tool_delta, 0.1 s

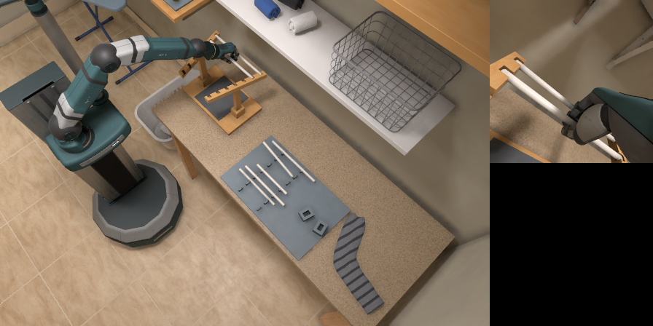R -96 1299 1093, 18 98 8, 83 -19 53, 0, tips 14 40 124, 21 53 125, 4 51 124. Base. Camera 1531, -2 91 41, 100 3 0

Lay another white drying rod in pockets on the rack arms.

R500500500500500500519t500491500i500511500m500513501 B500500500
